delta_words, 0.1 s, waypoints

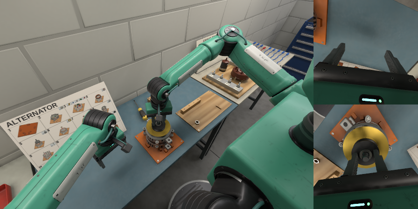R 13 559 434, 1 100 1, -99 1 -17, 36. L -166 555 266, 0 100 -1, -66 -1 -75, 96. Base. Camera 700, 1 71 70, 100 -1 0

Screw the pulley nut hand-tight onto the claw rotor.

R up 4 near 1 tipnear 1 open 1 L right 0 B500500500
